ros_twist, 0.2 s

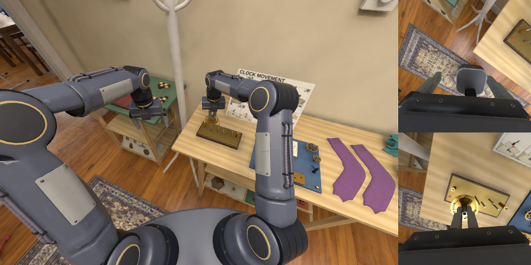R 610 -142 154, 0 -1 -100, -8 -100 1, 11. L 496 142 250, 0 0 -100, 0 -100 0, 110. Base. Camera 51 -9 736, 62 -7 -78, -11 -99 0

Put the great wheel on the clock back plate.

right_twist: {linear: {x: 0.001, y: -0.003, z: -0.016}, angular: {x: 0.00, y: 0.00, z: 0.00}}
right_gripper: {position: 0.000}
left_twist: {linear: {x: 0.000, y: 0.000, z: 0.000}, angular: {x: 0.00, y: 0.00, z: 0.00}}
left_gripper: {position: 0.110}
cmd_vel: {linear: {x: 0.000, y: 0.000}, angular: {z: 0.00}}
